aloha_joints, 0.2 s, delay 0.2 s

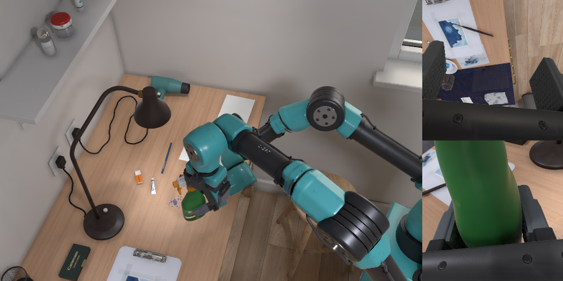R joints -15 62 82 118 38 24, 723 169 160, 53 82 -21, 84 -55 0, 51. L joints -15 21 83 -20 82 -76, 600 259 470, 0 0 -100, -100 9 0, 94. Camera 191 852 1551, 35 -53 -77, -86 -51 -3
[-0.268, 0.372, 1.449, -0.341, 1.427, -1.324, 1.00, -0.254, 1.088, 1.432, 2.056, 0.660, 0.411, 0.54]

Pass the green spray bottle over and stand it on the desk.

[-0.268, 0.372, 1.449, -0.341, 1.427, -1.324, 1.00, -0.237, 1.149, 1.362, 2.027, 0.666, 0.430, 0.48]
